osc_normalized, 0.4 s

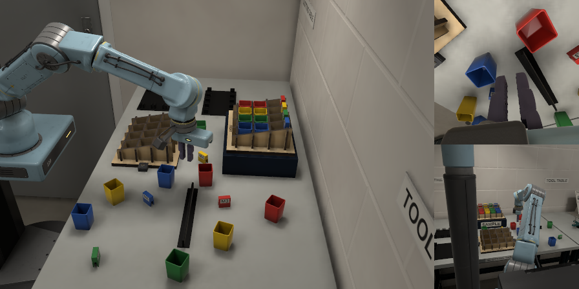R 663 -210 107, 0 0 -100, 93 -36 0, 12. Base. Camera 778 -1095 731, -2 83 -55, 100 4 2

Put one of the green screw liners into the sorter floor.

[0.000, 0.000, 0.000, 0.000, 0.000, 0.000, 0.67, -0.013, -0.749, 0.000]
